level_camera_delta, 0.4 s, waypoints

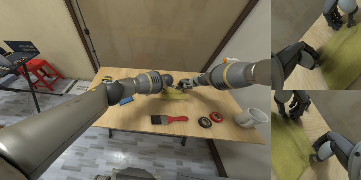R 342 514 450, 1 100 -1, -34 1 94, 20, tips 11 18 105, 18 52 105, 4 48 105, -10 46 102, -24 50 92. L 205 514 443, 0 100 0, -27 0 -96, 13, tips 12 -26 104, 17 -53 106, 3 -49 105, -10 -49 102, -23 -50 92. Camera 527, 0 76 65, 100 0 0

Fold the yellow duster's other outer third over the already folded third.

R498508498499499500491t502502500i500493500m500492500r500492501l501492500 L502506498499500501487t501493500i500512499m500508500r500508500l500509500
